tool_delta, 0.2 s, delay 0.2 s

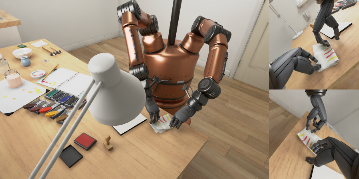R 101 578 598, 5 99 15, 46 11 -88, 26, tips 13 20 104, 18 58 106, 3 59 105, -10 59 102. L 189 582 556, -22 96 14, 71 7 70, 2, tips 14 -29 104, 13 -51 105, 5 -37 61, -8 -34 54. Camera 594, 2 58 81, 100 -3 0

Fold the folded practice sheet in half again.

R534502487501500501501t500500500i500500499m500500500r500500501 L499500505500500500501t498501500i500500500m500500500r500500500
